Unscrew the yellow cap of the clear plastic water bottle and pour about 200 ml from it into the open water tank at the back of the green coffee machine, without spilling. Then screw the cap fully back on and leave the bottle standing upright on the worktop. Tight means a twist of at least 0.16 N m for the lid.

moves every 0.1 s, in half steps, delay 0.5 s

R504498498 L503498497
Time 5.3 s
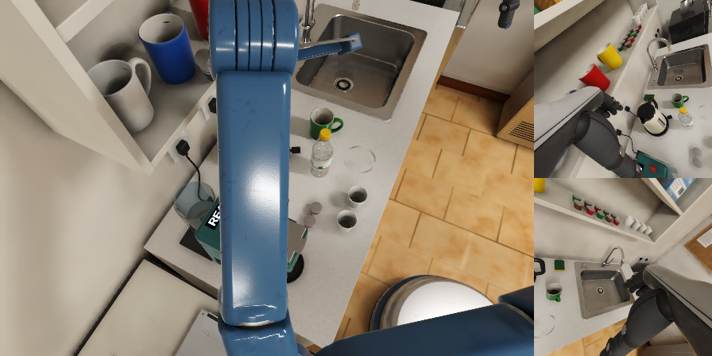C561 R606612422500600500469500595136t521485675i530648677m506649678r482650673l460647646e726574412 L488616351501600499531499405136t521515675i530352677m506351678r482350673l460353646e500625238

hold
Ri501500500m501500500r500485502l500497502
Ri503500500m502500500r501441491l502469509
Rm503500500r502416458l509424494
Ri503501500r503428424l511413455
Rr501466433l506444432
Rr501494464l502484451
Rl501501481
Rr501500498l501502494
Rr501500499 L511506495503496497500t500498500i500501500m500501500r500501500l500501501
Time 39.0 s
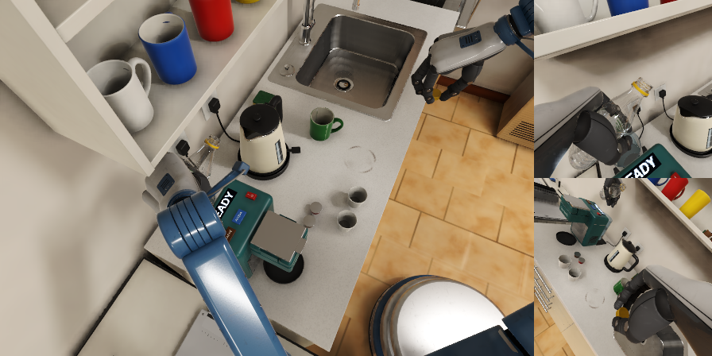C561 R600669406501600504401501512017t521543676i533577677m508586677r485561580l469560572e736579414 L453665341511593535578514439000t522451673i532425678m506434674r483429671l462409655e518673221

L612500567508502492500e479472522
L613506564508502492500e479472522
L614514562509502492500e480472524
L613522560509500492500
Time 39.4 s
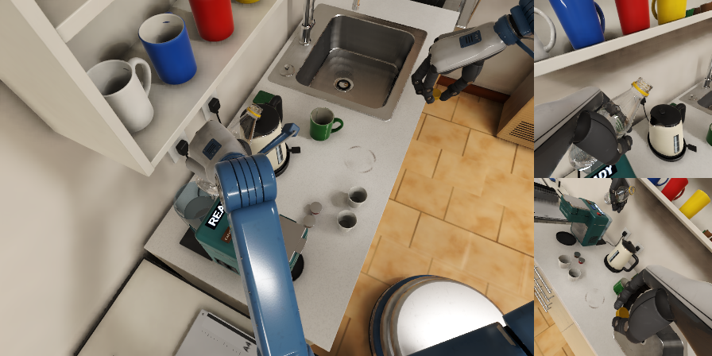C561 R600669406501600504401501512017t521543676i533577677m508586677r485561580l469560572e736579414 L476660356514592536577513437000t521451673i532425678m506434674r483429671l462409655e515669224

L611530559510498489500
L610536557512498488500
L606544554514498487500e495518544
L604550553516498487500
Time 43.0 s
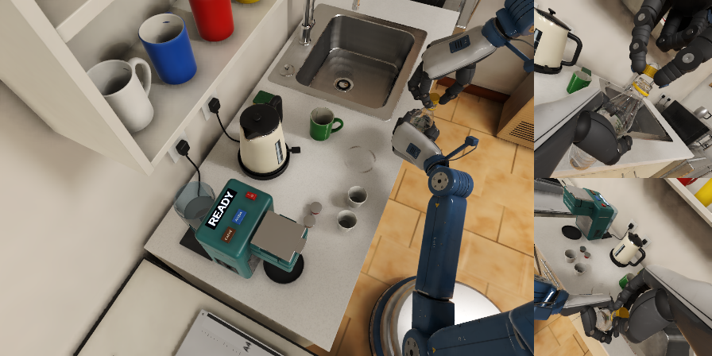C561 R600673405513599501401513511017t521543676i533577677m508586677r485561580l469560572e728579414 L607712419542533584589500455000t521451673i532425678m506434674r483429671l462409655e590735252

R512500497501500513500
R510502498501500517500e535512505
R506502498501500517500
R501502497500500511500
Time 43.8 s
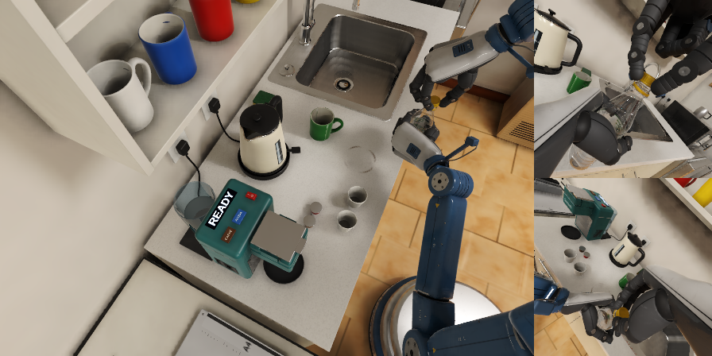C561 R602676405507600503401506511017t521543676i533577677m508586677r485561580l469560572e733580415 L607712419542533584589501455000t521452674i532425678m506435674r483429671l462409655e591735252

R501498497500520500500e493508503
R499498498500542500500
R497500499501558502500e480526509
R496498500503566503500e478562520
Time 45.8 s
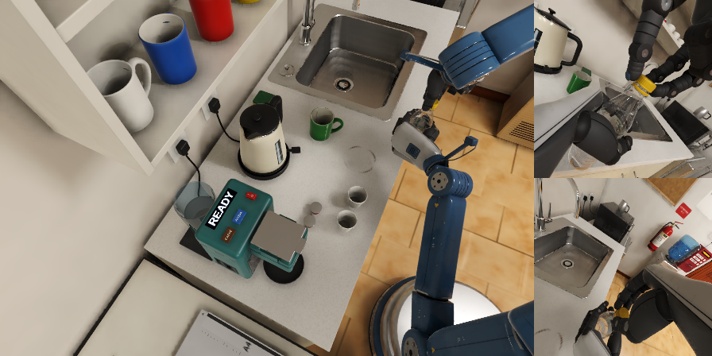C561 R601676409499600502563499578017t521543676i533577677m508587677r485561580l469559572e688590408 L607712419542533584589500455000t522452674i532425678m506435674r483429671l462409655e590735252

R511496495499604503500
R508498494500598504500e533548527
R508498494498590505500e544546531
R508496492497580503500e546524526
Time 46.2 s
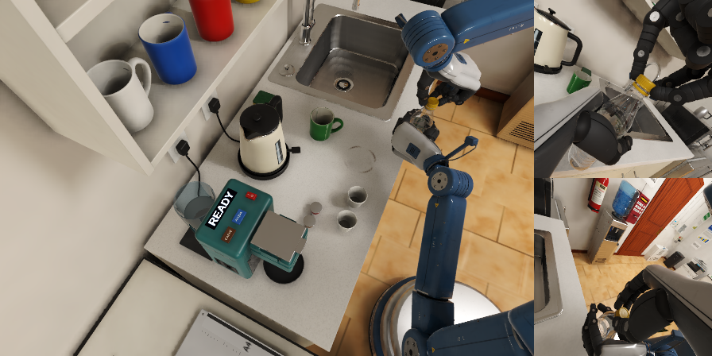C561 R603677409500600504599499513017t521543676i533577677m508586677r485561580l469559572e679594404 L607712419542533584589500455000t522452674i532425678m506435674r483429671l462409655e590735252

R506494493497566503500e544506520
R503494492498552505500
R502496495498540505500
R503496497500534504500
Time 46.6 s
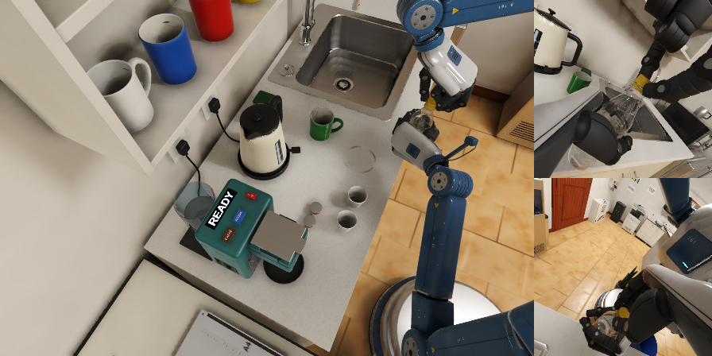C561 R604677408502600505581501442017t521543676i533577677m508586677r485561580l469560572e682600407 L607712419542533584589500455000t522452674i532425678m506435674r483429671l462409655e590735252

R503496497499530503500 Li496520492
R503494497499530503500
R505494496499530503500t500531489i499494498m499479490e532516512
R505494496502530504500
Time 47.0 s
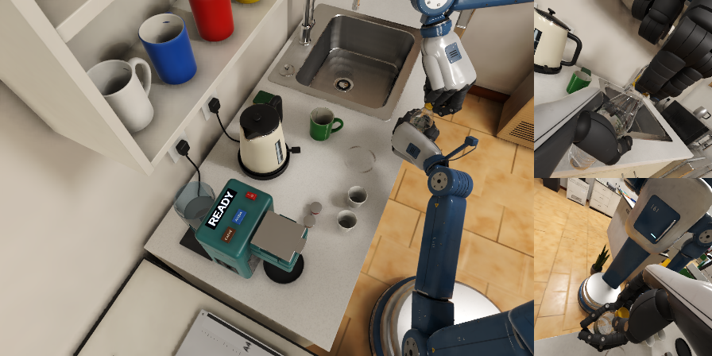C561 R604677407502600504544502410017t521542676i533577677m508586676r485561580l469560572e691602412 L607712419543533584589500455000t522452674i532425678m506435674r483429671l462409655e590735252

R505496496502530504500
R503496497500530504500
R503496497499530503500
R503494497501530502500
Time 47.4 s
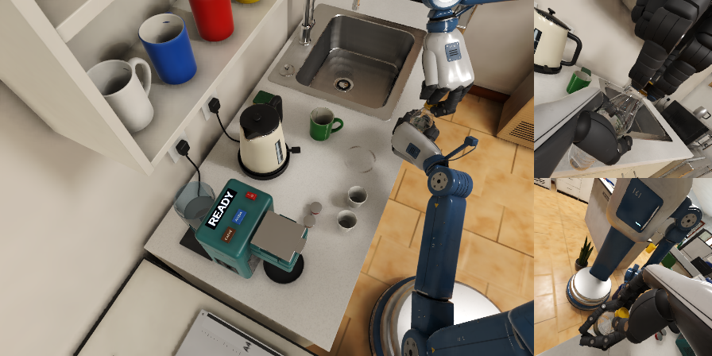C561 R604677407502600503522502402018t521542676i533576677m508586676r485561580l469559572e697602414 L607712419543533584589500455000t521451674i529425678m506435674r483429671l461409655e590735252

R502494495501530502500
R502496495502530504500
R503496497502530504500t505531489i499498499
R501494497502526504500
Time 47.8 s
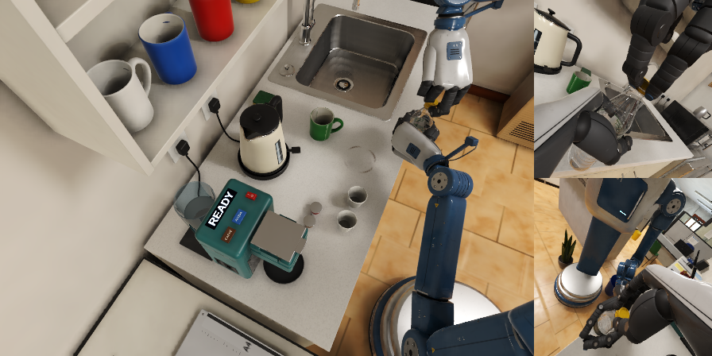C561 R604677406502600503500503400017t519542676i533575677m508586677r485561580l469559572e705603417 L607712419543533584589500455000t521451674i528426677m506435674r483429671l461410655e590735252

R501494497499518503500
R501496497499514503500 Lt502473491l499502500
R501496497501512502500
R501494497503510501500t507531489
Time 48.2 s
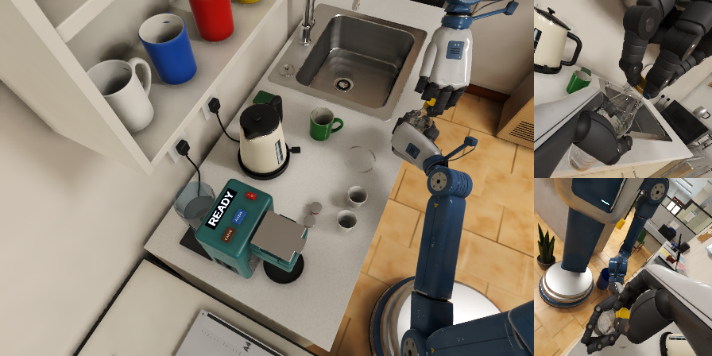C561 R604677406502600503479504402017t517542676i533574676m508587677r485561580l469559572e711602418 L607712419543533584589500455000t521451674i528426677m506435674r483429671l461410655e590735252

R501494497501510502500
R503494497501512502500
R504496498501512502500
R502496499503512501500
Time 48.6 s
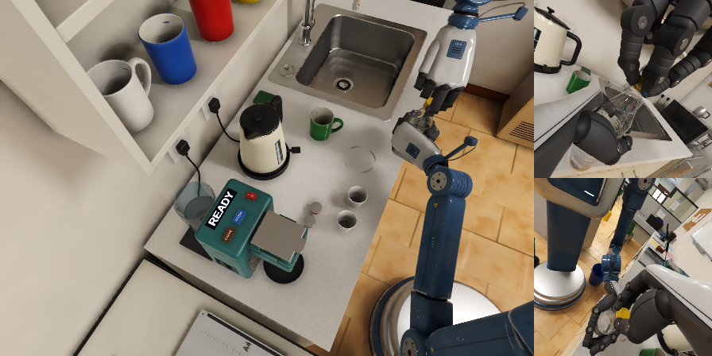C561 R604677405502600502465503406017t517542676i532574676m508587677r485561580l469559572e716601419 L607712419543533584589499454000t522451674i528426677m506435674r483429671l461410655e589735252

R501496497502512499500
R501494497502512499500t508531490m500477489 Lt502473492l500503499
R501494497501512502500
R502494499501512502500
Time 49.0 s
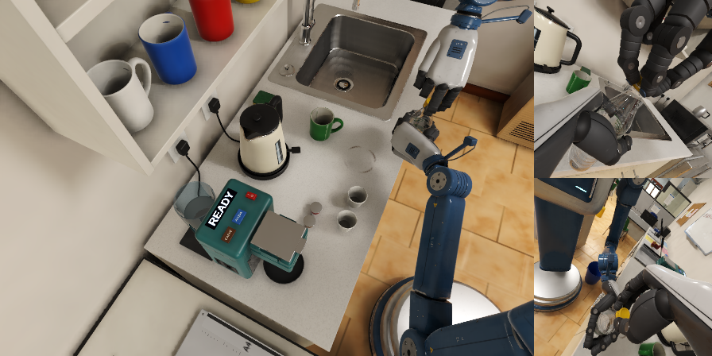C561 R604677405501600502458503409017t518543676i532574676m508587677r485561580l469559572e718600419 L607712419544533584589499454000t521451673i528426677m506435674r483429671l460410655e589735252

R504496498501512502500
R503496497503510501500
R501494497502510499500t509532489 Ll499502500
R501494497500512500500
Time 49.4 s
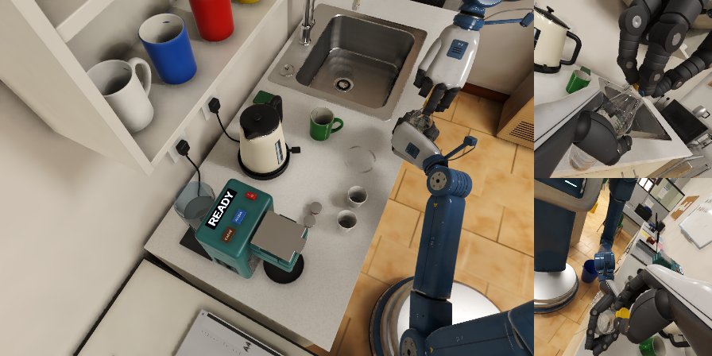C561 R604677405502600503452503412017t518543676i532575676m509587677r485561580l469559572e720599419 L607712419544533584589499454000t521451673i528426677m506435674r483429671l460410655e589735252

R501496497501512502500
R501496497503516501500t511532489
R504498498500496500500 L502496499500500500500
R504496498
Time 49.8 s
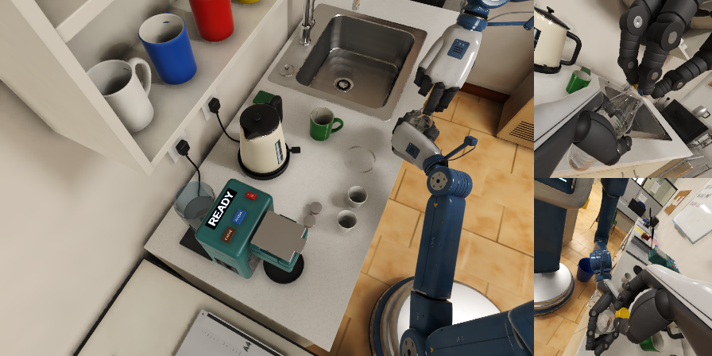C561 R604677405501600503446503416017t518542676i532574676m511587677r485561580l469559572e722598419 L607712419543533584589500454000t520451673i528426677m506435674r483429671l460410655e589735252

hold
hold
L503496497t502473492l499503500
Rt503516496i500499500m498488495
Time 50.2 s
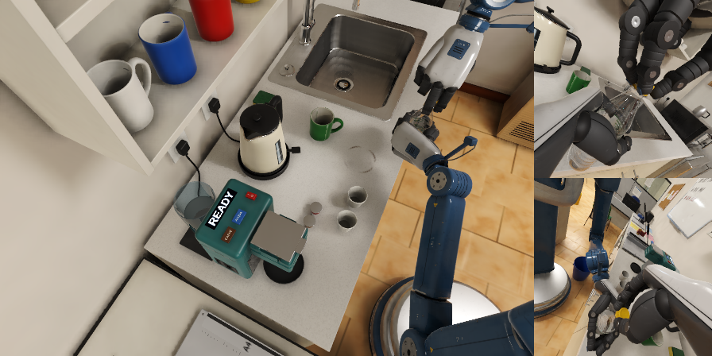C561 R603677405501600503439503421017t518542676i532574676m511587677r485561580l469559572e724597419 L607712419544533584589499454000t520451673i528426677m506435674r483429671l460410655e589735252

Rt499500500i500499500m500499500
Rt500499500i500501500m500501500
hold
Rt501500500i500502500m500501500 Ll500504499
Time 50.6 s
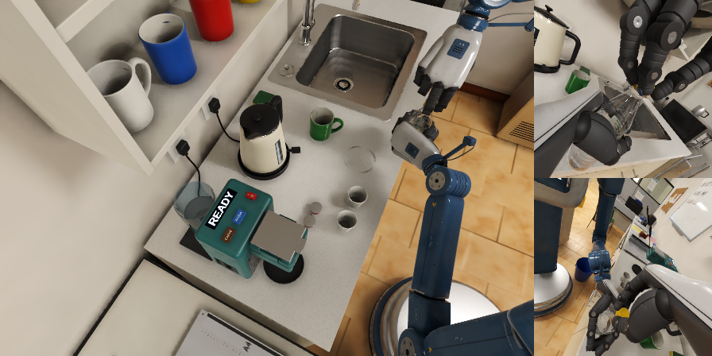C561 R604677405501600502443502418016t522543676i532574676m511587677r485561580l469559572e723598419 L607712419544533583588499453000t520451673i528426677m506435674r483429671l460410655e588735252

Ri500502500
Rt501496499i500507500m500505499r500500501l500500501
Rt500493500i501518501m499510500r500498506l500500504
Rt500490500i501521501m498511501r500498505l501497507
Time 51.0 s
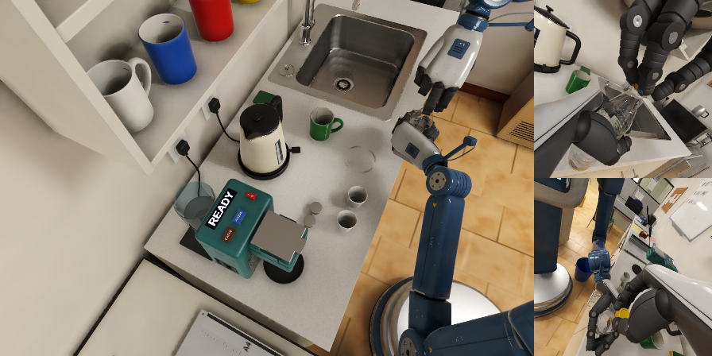C561 R604677405501600502443503418019t521541676i532575676m511589677r485561580l469559572e723598419 L607712419544533583589499454000t519452673i528426677m506435674r483429671l459410655e588735252

Rt499495500m498506501r500498509l502495506
Rt500499501i500507501m499501501l501497506
Rt500502500r500499507l501499505
R504496498t500499500i500503500m500502500r500500503
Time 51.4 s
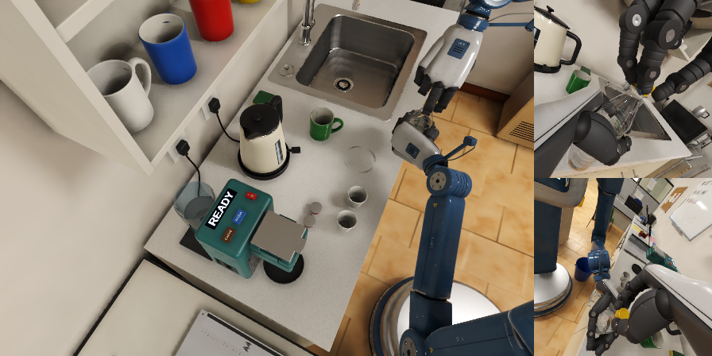C561 R604677405501600502443503418023t522540676i532578676m511590677r485561580l469560573e723598419 L607712419544533584589499454000t519452673i528426677m506435674r483429671l459411655e589735252

R504490498r500500503l501500502 Li501518494l499503500
R503476497i500503500m500503500r500500502
R501456497t500497500i500503500m500503500l500500501
R504436498t500497500i500504500m500504500 L494498496i497518493
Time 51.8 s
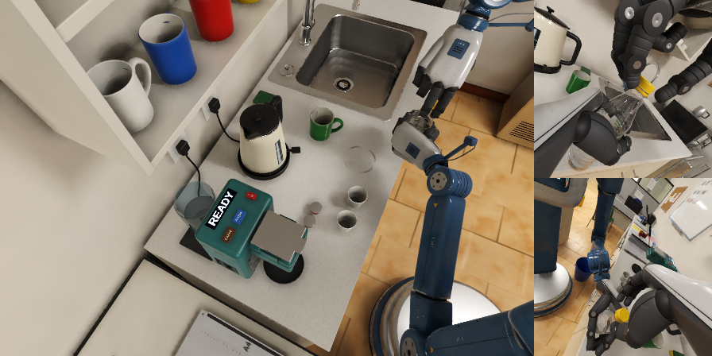C561 R604677405501600502443503418046t521532676i533598677m509600678r486558589l469555580e723598419 L607712419544533584589499454000t519452673i528426677m506435674r483429671l459411655e589735252

R508416499t500495500i500506500m500505500 L482498493
R522408499t500497500i500503500m500502500 L464498487498498501500
R538406503t500495500i500505500m500504500 L447498484498496501500e462490488
R559418505t500497500i500502500 L431498482498496501500e451484482
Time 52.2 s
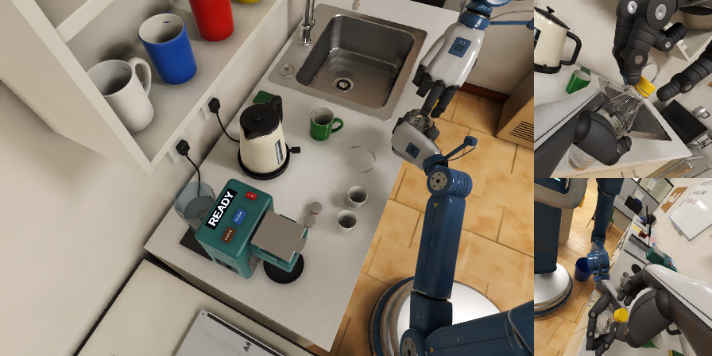C561 R604675405501600502443503418049t521531676i533601678m509602678r486558593l470555584e723597419 L607712419544533584589499454001t519452673i531424679m506435674r483429671l460410655e589735252

R570428506t500494500i500505500m500506500 L417500479498496501500e440478478
R571440508t500498500i500502500m500502500 L406500475498494501500e436474473
R567450508t500495500i500505500m500504500 L399500474499492503500e435472471
R559458505t500498500i500502500m500502500 L397498473499492503500e437470471
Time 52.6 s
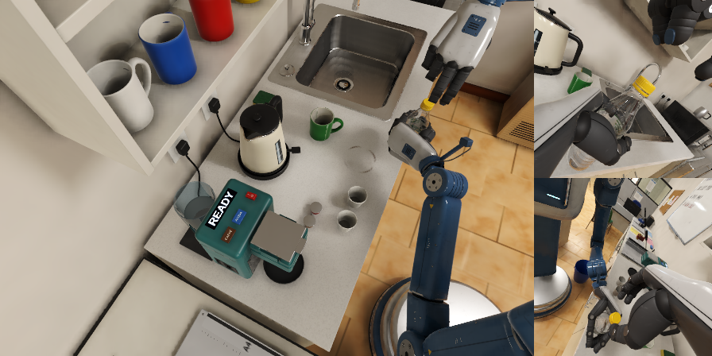C561 R605659405501600503443503418058t521527676i533607678m509607678r486558594l469555585e726589417 L603712418543533584589499454000t519452673i530426678m506435674r483429671l459410656e586734250

R550464504t500495500i500505500m500505500 L398498472498494501500e442468471
R540472502t500498500i500502500m500502500 L401498473498494501500e444466472
R531478502t500497500i500503500m500503500 L402500475498492501500e448466475
R522486501 L406504475499492503500e453468477
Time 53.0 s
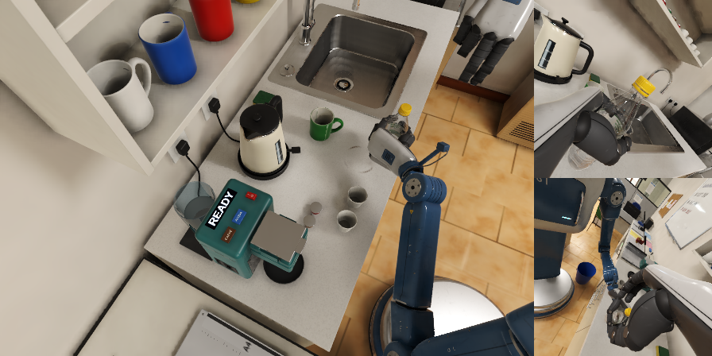C561 R618644407500600503443503418068t521522676i533611678m509611678r486558594l469555585e739582415 L586712413541534585590499457000t519452673i530426678m506435674r483429671l459410656e575730244

L413504477499494503500e461472480
L423510479496494502500e469476483
L434514483498494501500e477480488
L448520486
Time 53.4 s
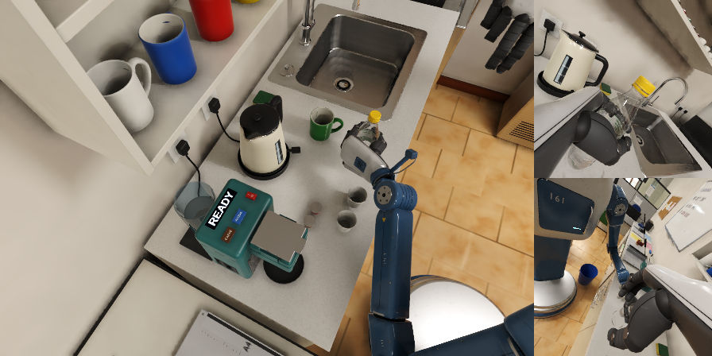C561 R629636408500600503443502418076t521518676i533615678m509615678r486558594l469555585e748580414 L564712408537534586592499461000t519452673i530426678m506435674r483429671l459410656e562722236

L462530488498496501500i499517494l500505499
L479532492
L494530496
L499526498
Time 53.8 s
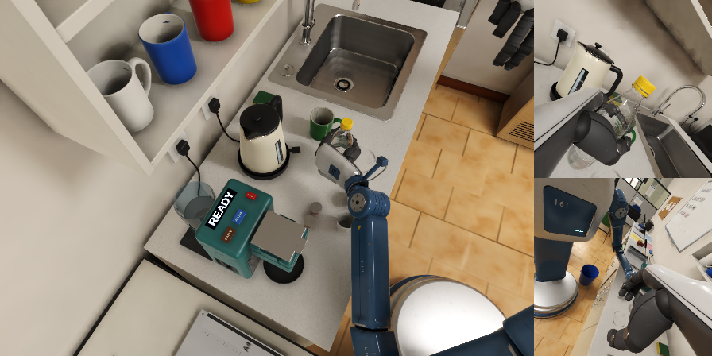C561 R631634408501600503443503418078t521517676i533616678m509617678r486558594l469555585e750580413 L544715403533535587594499465000t519452673i530426678m506435674r483429671l459410656e553715230

L504520498
R504498498 L504510498
hold
hold
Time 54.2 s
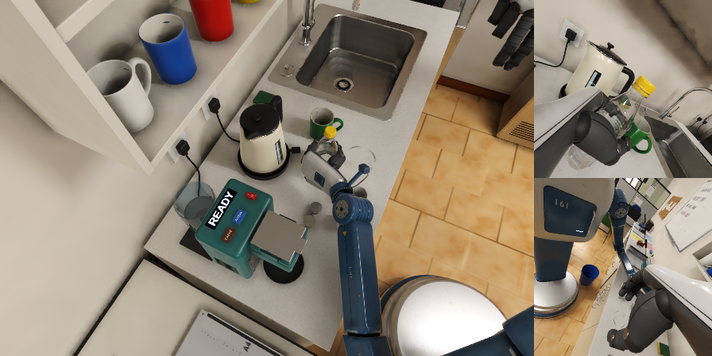C561 R631634408501600502443503418078t521517676i533616678m509617678r486558594l469555585e750579413 L535721401532535588594499466001t519452673i531425678m506435674r483429671l460410655e552713227

hold
hold
hold
hold
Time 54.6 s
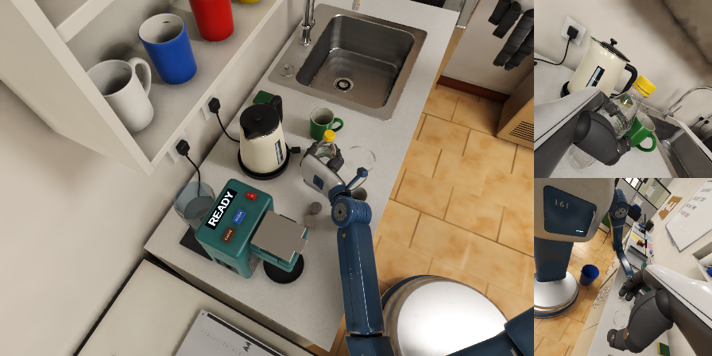C561 R631634408501600502443503418078t521517676i533616678m509617678r486558594l469555585e750579413 L535724401531536588594500467001t520452673i531425678m506435674r483429671l460410655e554715228

R503498501
hold
hold
hold
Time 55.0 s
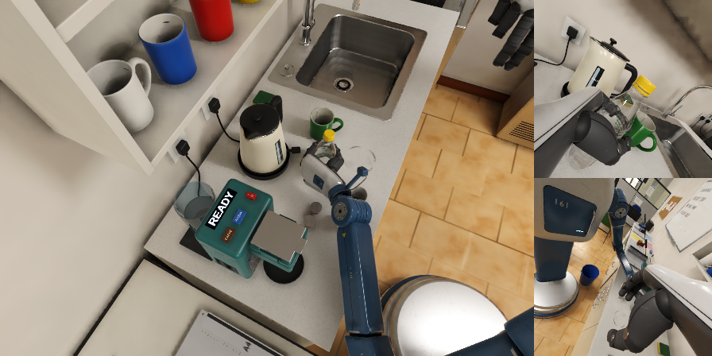C561 R631634409501600502443503418078t521517676i533616678m509617678r486558594l469555585e750580413 L535724401531537588594500467001t520452674i531425678m506435674r483429671l460410655e553715228

L504506498t501486497i499509497l500502500
L504504498t501500500i500499500l500500501
Lt500501500m500499500r500499500l500499500
L503502497
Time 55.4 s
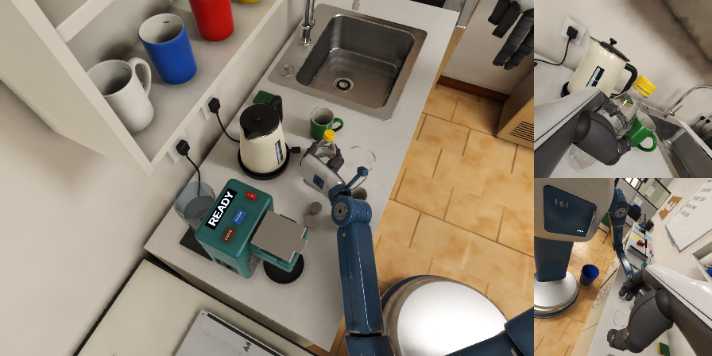C561 R631634409501600502443503418078t521517676i533616678m509617678r486558594l469555585e750580413 L535724401531537588594500467001t520452674i531425678m506435674r483429671l460410655e553715228

L502498488t499499499i500501499m500498500r500498500l499499499
L498494479i500500499m500498500r500498500l499499500
L492488466t499503500i500495500m500494501r500494500l499496500
L488480457t500510502i500488500m500485503r500489501l500494500e487474464
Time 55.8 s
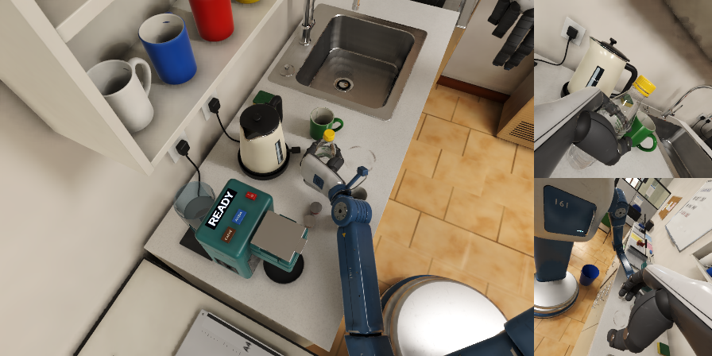C561 R631634409501600502443503418078t521517676i533616678m509617678r486558594l469555585e750580413 L535724401531537588594500467004t521454674i531422679m506435674r483429671l461409656e553715228

L486474447t501516502i500481499m500481502r499481502l501491499e482464453
L483472440t501506502i499493499m500488502r499491502l501502500e481460447
L486470438t501502501i499498500m500490501r499493501l500502500e485458445
R504498498 L491468439t501503501i499498501m500490502r500493500l500499500e488458446
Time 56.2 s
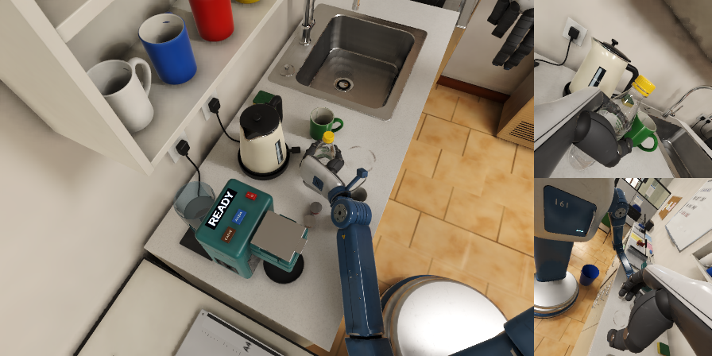C561 R631635409501600502443503418078t521517676i533616678m509617678r486558594l469555585e750580413 L534724399531536588594499467007t520455674i531422678m506433674r483427671l460407655e554713224

L497466443t501509501i499493501m500487501r500489500l500493500e493460449
L504466448t500505500i500496500m500494500r500494500l501494500e495464454
L510464458t500504500i500496500m500495500r500495500l500495500e497468464
L513468464t500502500i500497500m500497500r500497500l500497500e500474470
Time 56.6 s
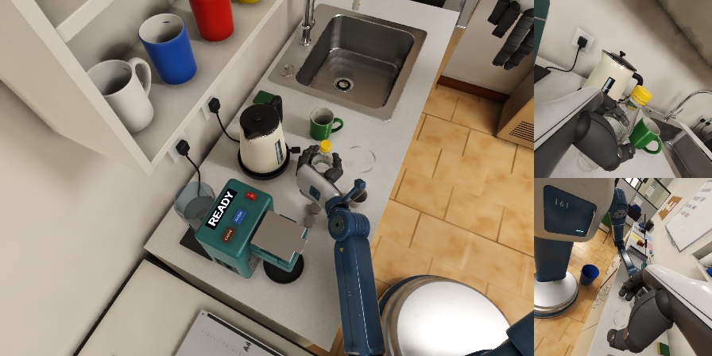C561 R631634409501600502443503418078t521517676i533616678m509617678r486558594l469555585e750579413 L531720389531536588594499467036t521468676i531406677m506415676r483411672l461400655e552707215

L512472468t500506500i500493500m500493500r500493500l500494500e501478473
L514474472t500503500i500496500m500496500r500497500l500497500e501482478
L512476477t500505500i500495500m500494500r500495500l500495500e499484483
L510482483t500507500i500493500m500493500r500494500l500493500e499488487
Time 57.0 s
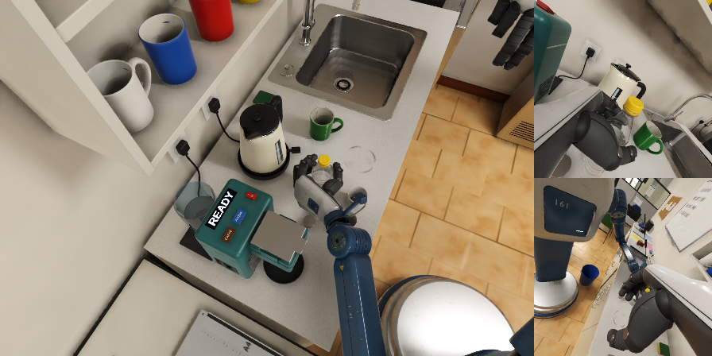C561 R631634409501600502443503418078t521517676i533616678m509617678r486558594l469555585e750580413 L529713377531536588594499467049t522474677i530403678m506403678r482402673l461397655e551698203

L507488491t500510500i500490500m500490500r500491500l500491500e498494494
Lt500511500i500489500m500489500r500489500l500490500e496498502
Lt500511500i500489500m500489500r500489500l501493500
Lt500511500i500489500m500490500r500489500l501493500
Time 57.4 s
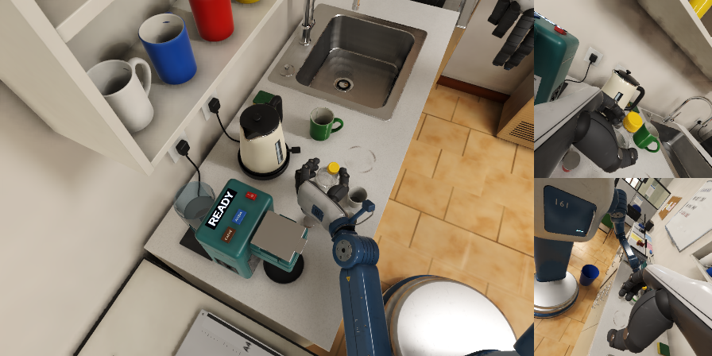C561 R631634409501600502443503418078t521517676i533616678m509617678r486558594l469555585e750580413 L532707369531536588594499467059t521478677i530397678m506397678r482396673l461392655e552693195

Lt500507500m500493500
Lt500503500l500498500
L503498497t500499500l499498500
L503500497t500498500
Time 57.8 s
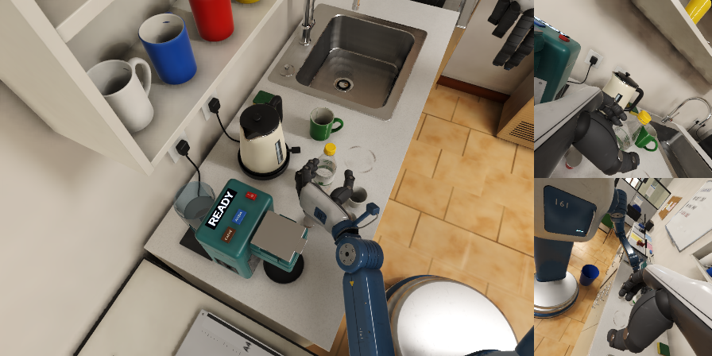C561 R631634409501600502443503418078t521517676i533616678m509617678r486558594l469555585e750580413 L532705368531536588594499467078t521487677i530388678m506387678r482387673l461382655e552692194

Lt500497500
L502498499t500497500
Lt500497500
Lt500497500
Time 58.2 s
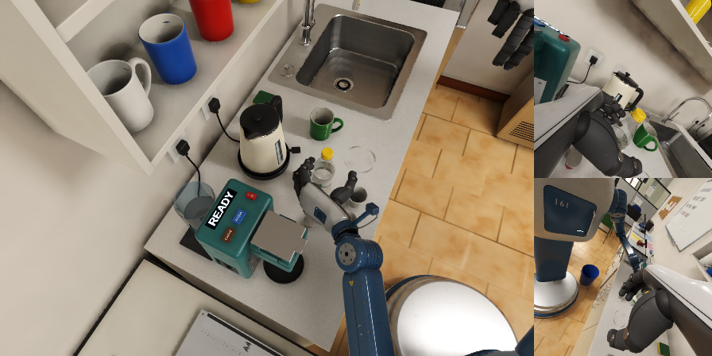C561 R631634409501600502443503418078t521517676i533616678m509617678r486558594l469555585e750580413 L532705368531536588594499467099t521497677i530377678m506377678r482377673l462375655e552692194

L502490499t500499500i500498500m500498500r500497500l500498499
L502480499
L499466498t500503500i500495500m500495500r500495500l500496499
L499454498t500504500i500495500m500495500r500496500l500496499e469478505
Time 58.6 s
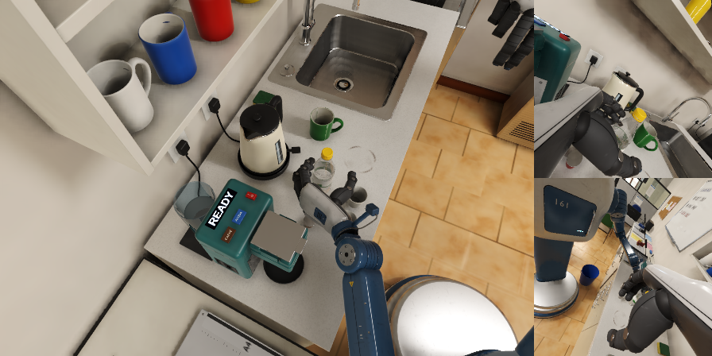C561 R631634409501600502443503418078t521517676i533616678m509617678r486558594l469555585e750580413 L532705368531536588594499467096t521494677i530377678m506377678r482376673l461373655e553692194

L498442501t500503500i500497500m500497500l500498499e462472508
L499434503t500505500i500496500m500495500r500495500l500496499e458468509
L499432503t500503500m500497500r500497500l500497499e459466511
L500436504t500506500i500494500m500494500r500494500l499492497e460470513
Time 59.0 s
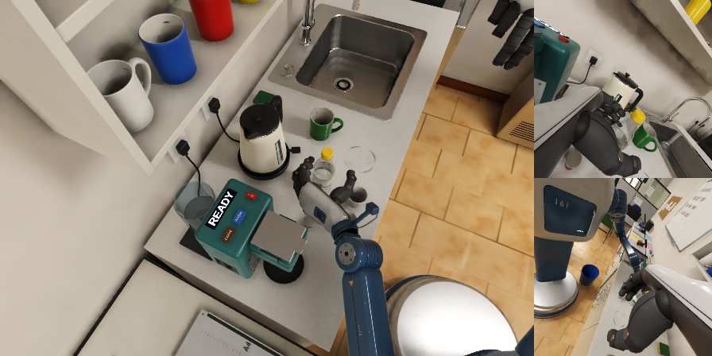C561 R631634409501600502443503418078t521517676i533616678m509617678r486558594l469555585e750580413 L532704368531536588594499467096t521492677i530375678m506375678r482374673l461372654e552691194

L501442506t500502500i500498500m500498500r500498500l499496498e463474516
L501448508t500505500i500495500m500495500r500495500l500495498e465478520
L502454510t500503500i500497500m500497500r500498500l500497499e469484520
L502460510t500506500i500494500m500494500r500494500l500495498e472486521
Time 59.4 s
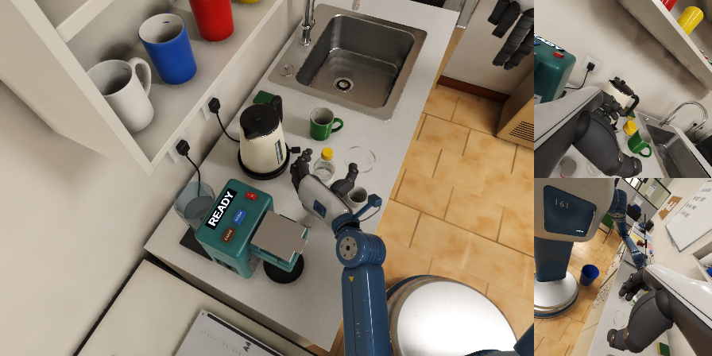C561 R631634409501600502443503418078t521517676i533616678m509617678r486558594l469555585e750580413 L531693368531536588594499467104t521496677i530371678m506371678r482370673l461371654e545685194

L504464509t500502500i500498500m500497500r500497500l500499499e474488520
L503470507t500505500i500496500m500495500r500495500l500496498e478490519
L504478505t500504500i500496500m500496500r500496500l500496498e484494513
Le491496508
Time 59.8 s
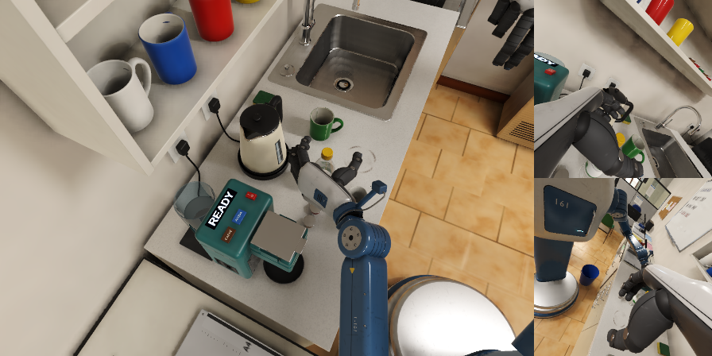C561 R631634409501600502443503418078t521517676i533616678m509617678r486558594l469555585e750580413 L530680370531536588594499467117t521503677i530364678m506365678r482364673l461363651e537678197

hold
hold
hold
hold
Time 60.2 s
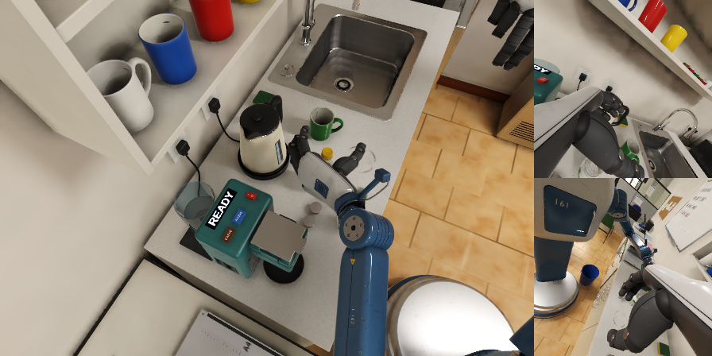C561 R631634409501600502443503418078t521517676i533616678m509617678r486558594l469555585e750579413 L530673372531536588594499467128t521508677i530359678m506359678r482359673l461361650e533676200

hold
hold
hold
hold
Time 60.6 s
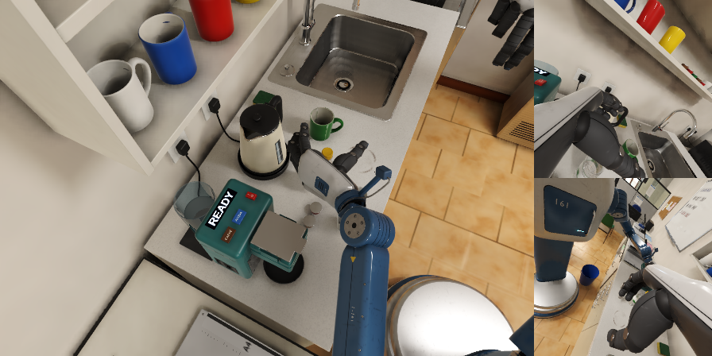C561 R631634409501600502443503418078t521517676i533616678m509617678r486558594l469555585e750579413 L531673372531536588594499467132t521511677i530356678m506357678r482356673l461357648e533676200

hold
hold
hold
hold
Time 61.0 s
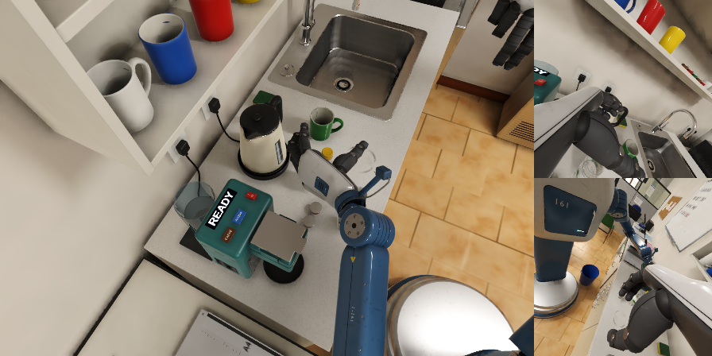C561 R631634409501600502443503418078t521517676i533616678m509617678r486558594l469555585e750579413 L531673372531536588594499467132t521511677i530356678m506357678r482356673l461357648e533676200

hold
hold
hold
hold
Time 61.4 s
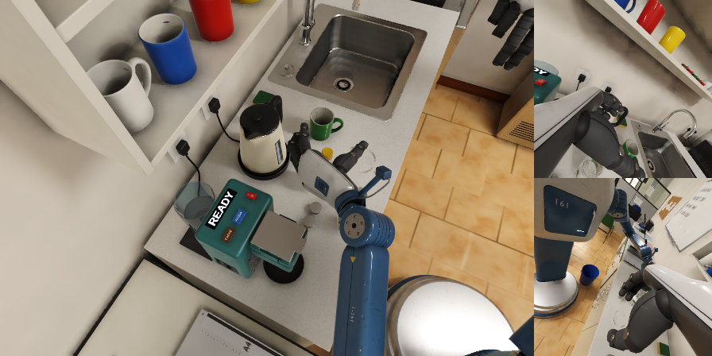C561 R631634409501600502443503418078t521517676i533616678m509617678r486558594l469555585e750579413 L531673372531536588594499467132t521511677i530356678m506357678r482356673l461357648e533676200

hold
hold
hold
hold
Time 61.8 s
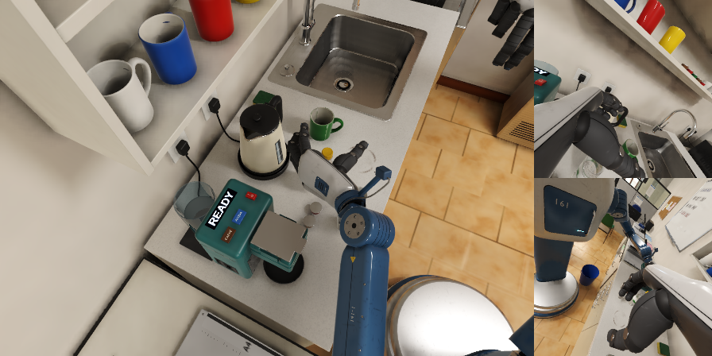C561 R631634409501600502443503418078t521517676i533616678m509617678r486558594l469555585e750579413 L531673372531536588594499467132t521511677i530356678m506357678r482356673l461357648e533676200

done
